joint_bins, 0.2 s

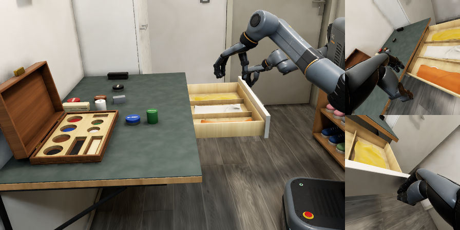R joints -21 62 -15 136 -1 -68 76, 452 -348 739, 18 -9 -98, 89 -41 20, 0, tips 17 38 124, 24 52 125, 6 51 125, -13 51 121. L joints 33 73 -13 132 72 -83 35, 522 217 963, 0 0 -100, -94 35 0, 72, tips 17 -2 124, 28 -91 125, 6 -91 125, -17 -91 121. Torso joints 505. Base. Camera 470 1317 1296, 24 -88 -41, -97 -24 -4

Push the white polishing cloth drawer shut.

128 128 128 128 128 128 128 0 128 131 127 128 125 127 128 127 127 128 128 128 127 128 130 128 129 128 128 191 128 128 128 128 128 128 128 128 128 128 128 128 128 128 128 128
